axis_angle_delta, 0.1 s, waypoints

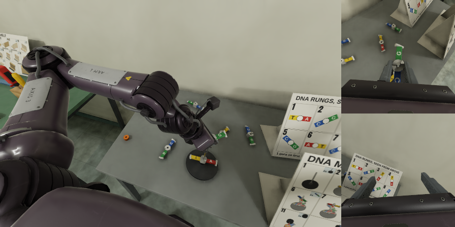R 509 -668 456, 91 36 -20, 41 -80 43, 110. L 416 22 223, 49 -45 -75, -68 -74 0, 27. Base. Head 26 47. Camera 126 32 620, 61 30 -73, 44 -90 0

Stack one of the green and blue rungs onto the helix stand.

right position: 0.0 0.0 0.0; rotation: 0.50 0.17 0.85 0.6
left position: -0.1 0.0 -0.8; rotation: 0.26 0.58 -0.77 0.8; gripper: 0.0
base: 0.0 0.0 0.0
head: -0.8 0.0
